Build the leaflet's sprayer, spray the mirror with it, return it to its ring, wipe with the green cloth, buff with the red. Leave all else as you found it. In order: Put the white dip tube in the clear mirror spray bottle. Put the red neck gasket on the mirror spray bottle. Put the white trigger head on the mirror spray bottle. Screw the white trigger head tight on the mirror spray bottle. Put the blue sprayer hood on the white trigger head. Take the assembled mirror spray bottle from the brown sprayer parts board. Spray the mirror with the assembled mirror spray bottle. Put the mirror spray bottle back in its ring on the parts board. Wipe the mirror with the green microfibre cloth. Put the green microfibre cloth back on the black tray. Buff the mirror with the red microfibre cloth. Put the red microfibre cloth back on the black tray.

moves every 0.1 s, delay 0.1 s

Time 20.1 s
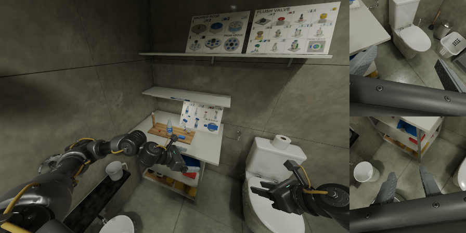C530 R579615314475574562593500537044e648574241 L520613346580550532537500407110e404593338 E523530

B501500499
B508500489
B522499473
R503501502 L503501502 B535499455
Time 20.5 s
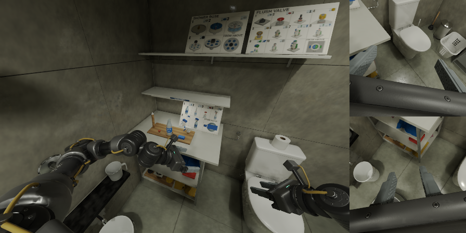C530 R580614315475574562593500537044e650574242 L521613347581550532537500407110e408594343 E523530

B543498446
L506503505 B546498442
R503501500500501500500 L503501501500501500500 B542498447
B532499460
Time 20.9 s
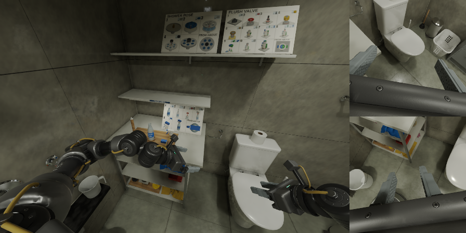C530 R579615314475574562593500537044e649574239 L521614346580550532537500407110e407594340 E523530

R497497495 B517499478
R495497496 B507500496
R494497497 L494497496 B506500510
L496499499500499500500 B512500521
